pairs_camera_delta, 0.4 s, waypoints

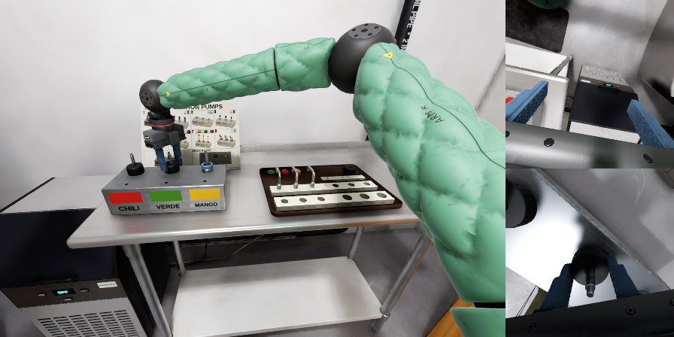R -266 -14 644, -1 89 46, 52 -39 76, 46. L -552 -3 311, -1 89 46, -99 4 -10, 110. Base. Head -6 27. Camera 1344, 0 -89 -46

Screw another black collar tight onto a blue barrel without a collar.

R: position x=-1 y=+1 z=+0 rotation rx=-0.4 ry=+45.6 rz=+23.3 grip=-3 | L: position x=+0 y=+0 z=+0 | base forward=+0 left=+0 turn_left=+0.0 | head pan=+0.2 tilt=+0.0
